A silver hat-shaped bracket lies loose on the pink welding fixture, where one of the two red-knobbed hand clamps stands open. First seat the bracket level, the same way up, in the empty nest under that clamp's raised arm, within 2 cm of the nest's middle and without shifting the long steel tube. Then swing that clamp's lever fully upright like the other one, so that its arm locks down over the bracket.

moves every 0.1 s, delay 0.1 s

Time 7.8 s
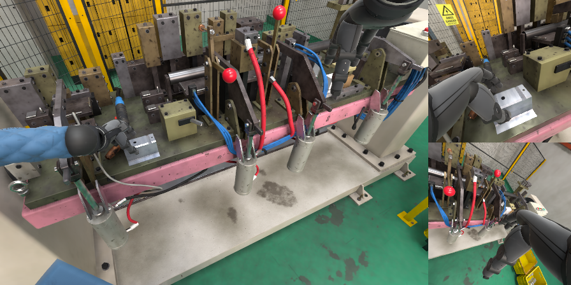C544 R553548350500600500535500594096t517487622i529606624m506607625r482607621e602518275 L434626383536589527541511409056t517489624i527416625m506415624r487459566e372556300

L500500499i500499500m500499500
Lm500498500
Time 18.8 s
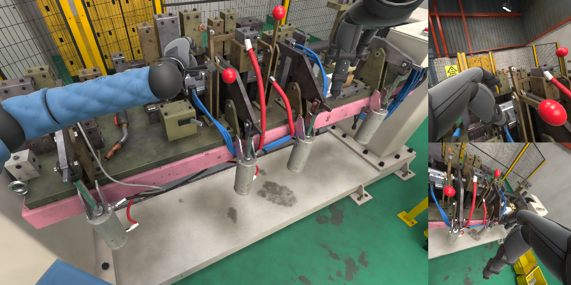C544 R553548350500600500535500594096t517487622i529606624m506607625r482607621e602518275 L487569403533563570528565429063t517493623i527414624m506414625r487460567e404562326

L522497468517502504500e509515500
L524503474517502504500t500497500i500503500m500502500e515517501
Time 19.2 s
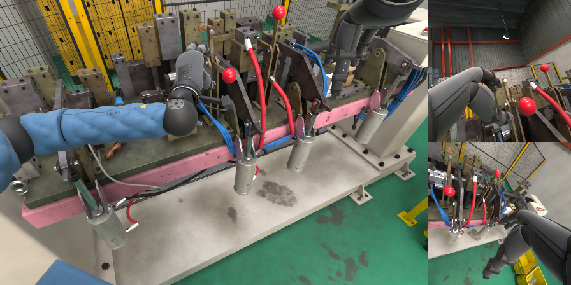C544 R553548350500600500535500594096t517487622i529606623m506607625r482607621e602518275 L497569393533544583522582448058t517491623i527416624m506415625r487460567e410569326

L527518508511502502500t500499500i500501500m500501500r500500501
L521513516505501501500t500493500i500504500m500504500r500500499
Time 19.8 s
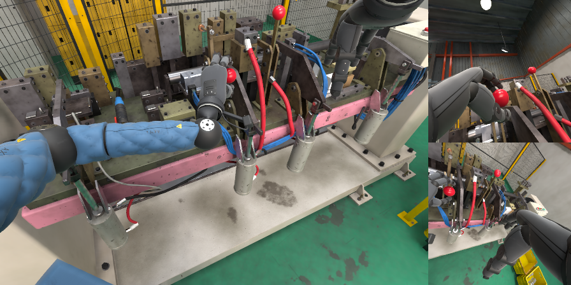C544 R553548349500600500535500594096t517487622i529606623m506607625r482607621e602518274 L509577401534536587520588456051t517487623i527419624m506419624r487460567e422575327

L500498499
hold
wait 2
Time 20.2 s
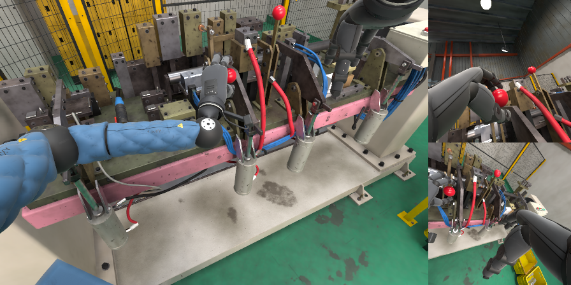C544 R553548350500600500535500594096t517487622i529606624m506607625r482607621e602518274 L509577401534536587520588456052t517488623i527419624m506419624r487460567e422575327

L500499499
L500499500
hold
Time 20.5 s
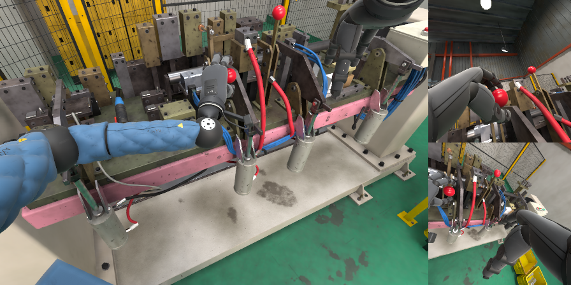C544 R553548350500600500535500594096t517487622i529606624m506607625r482607621e602518275 L509577401534536587520588456052t517488623i527419624m506419624r487460567e422575327

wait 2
L500498499t500495500i500505500m500505500
L500498500
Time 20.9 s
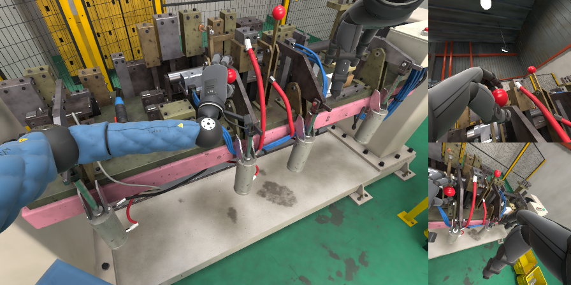C544 R553548350500600500535500594096t517487622i529606624m506607625r482607621e602518275 L509577401534536587520588456052t517488623i527419624m506419624r487460567e422575327

L499494501497500498500t500495500i500505500
L499489501493500496500t500496500i500505500m500504500
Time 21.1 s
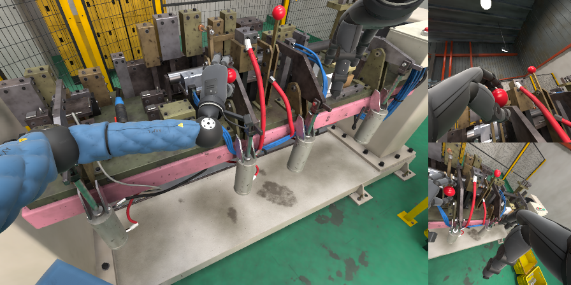C544 R553548350500600500535500594096t517487622i529606624m506607625r482607621e602518275 L509577402534536587520587455044t517484623i526423625m506424624r487460567e422574327

L498483501490500495500t500497500i500505500m500504500e499488505
L498477502487500494500t501500500i500505500m500504500e498484506
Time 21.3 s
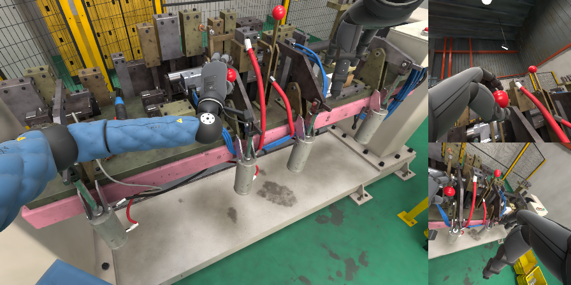C544 R553548349500600500535500594096t517487622i529606624m506607625r482607621e602518274 L509575402535541584523583449043t516485624i526426625m506426624r487460567e421572328

L496475504486500493500t501499500i500504500m500504500e499484506
L496477506485500493500i500504500m500504500e500485506
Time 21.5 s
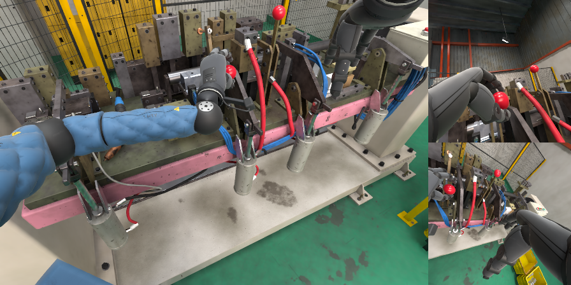C544 R553548349500600500535500594096t517487622i529606623m506607625r482607621e602518274 L508570403538548579527576441043t516488624i526429624m506428624r487460567e421569329

L496478507485500493500t501498500i500504500m500504500e501485506
L495479509485500493500t501497500i500504500m500504500e501484506
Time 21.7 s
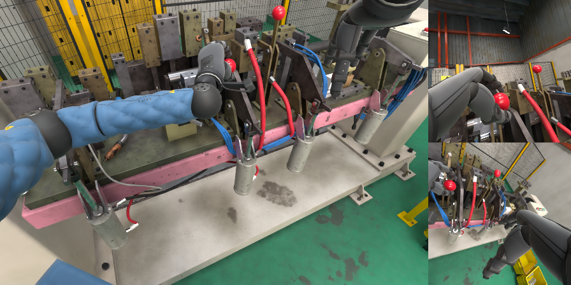C544 R553548349500600500535500594096t517487622i529606623m506607625r482607621e602518274 L507566405540555573531567433042t516490624i525432625m506431624r487460567e421565331

L494480510485500493500t501497500i500504500m500504500
L493481511486500494500t501497500i500504500m500504500
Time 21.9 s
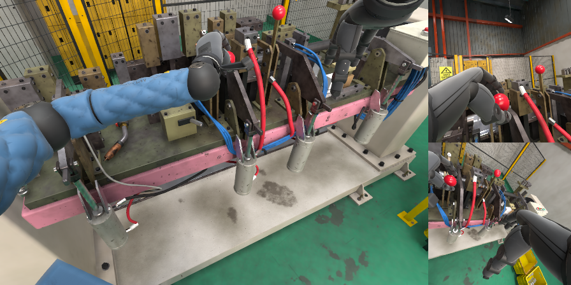C544 R553548349500600500535500594096t517487622i529606623m506607625r482607621e602518274 L506562407544560567534558426041t516492624i525434625m506433624r487460567e421562332

L492483513486500494500i500505500m500504500
L492485514485500493500i500505500m500504500
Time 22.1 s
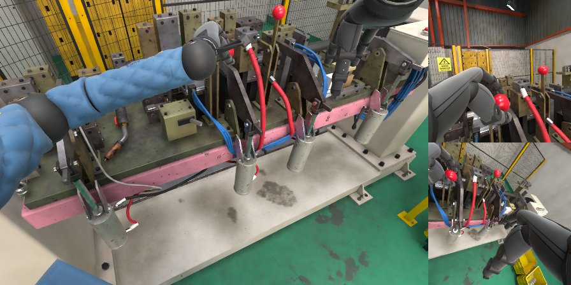C544 R553548349500600500535500594096t517487622i529606624m506607625r482607621e602518275 L505559409546565560536548420040t516492623i525437625m506436624r487460567e421559333

L492486515485500493500i500505500m500504500
L491488516485500493500i500505500m500504500
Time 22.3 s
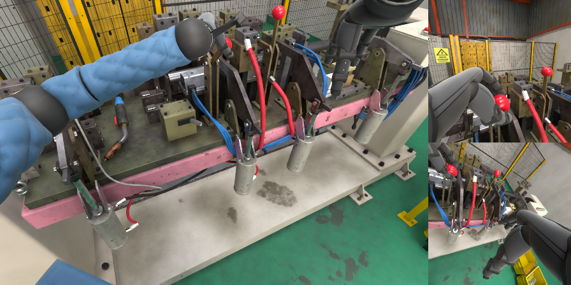C544 R553548350500600500535500594096t517487622i529606624m506607625r482607621e602518275 L504556413550569552539536415038t516493623i525440625m506438624r487460567e422556334

L491491516485500494500i500505500m500504500
L491493517487499494500t501495500i500505500m500504500
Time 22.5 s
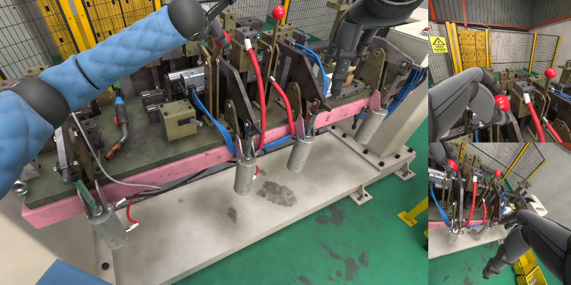C544 R553548350500600500535500594096t517487622i529606623m506607625r482607621e602518275 L502554416554572543540523411035t516494623i524443625m506441624r487460567e424553334

L490494517490499495500i500505500m500504500
L490496517493500497500m500505500
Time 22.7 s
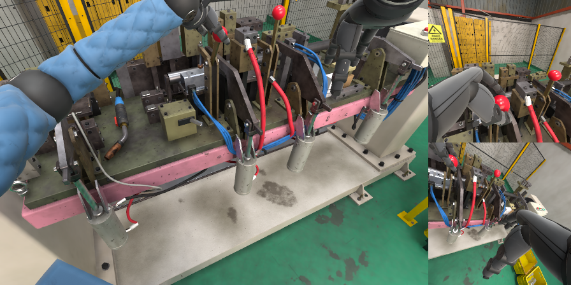C544 R553548350500600500535500594096t517487622i529606623m506607625r482607621e602518275 L501552420557573537541513410033t516494623i524445625m506443624r487460567e425550335

L490499517496500499500i500501499m500505500
L489500517t500486500i500505498m500502499
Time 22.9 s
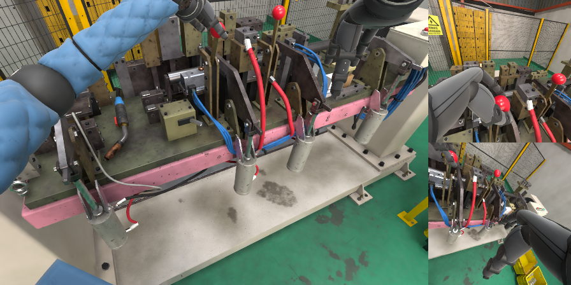C544 R553548350500600500535500594096t517487622i529606624m506607625r482607621e602518275 L499551423559574533541508409032t517495623i524447625m506446625r487460567e427549336

L489501516t501470497i499512495m500507495r500500498
L487502517t502455491i499518492m500513491r500500497
